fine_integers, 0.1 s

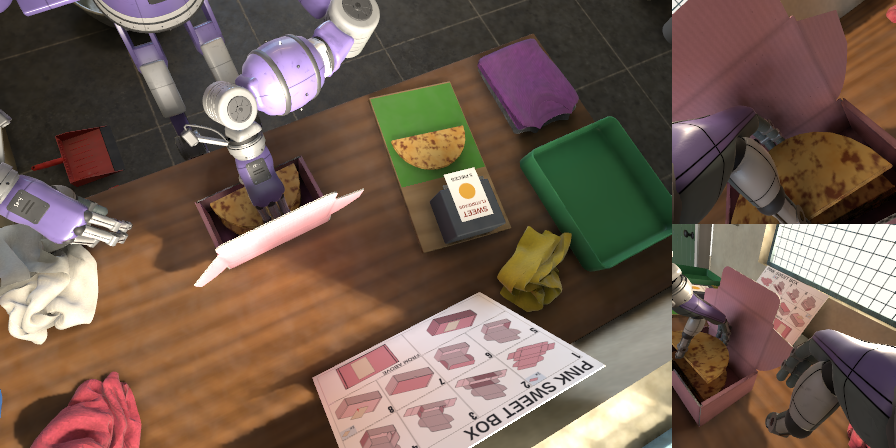R 517 -243 219, 5 31 -95, 90 40 17, 40, tips 15 19 124, 23 74 125, 6 74 125, -10 40 66. L 561 -3 105, 0 1 -100, -100 0 0, 93, tips 14 10 124, 21 -97 125, 4 -98 126, -13 -96 122. Base. Camera 823 -44 843, -20 20 -96, 47 88 8
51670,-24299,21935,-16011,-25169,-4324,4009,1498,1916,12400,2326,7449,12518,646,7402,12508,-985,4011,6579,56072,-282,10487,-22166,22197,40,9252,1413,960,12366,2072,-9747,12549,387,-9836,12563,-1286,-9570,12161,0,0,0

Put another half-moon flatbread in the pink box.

51674,-24323,21918,-16012,-25164,-4323,4052,1487,1913,12399,2316,7504,12492,649,7418,12512,-983,4010,6588,56170,-262,9387,-22163,22209,36,7792,1370,-859,12673,2014,-8582,12689,414,-9404,12604,-1277,-9305,12143,11,-23,0
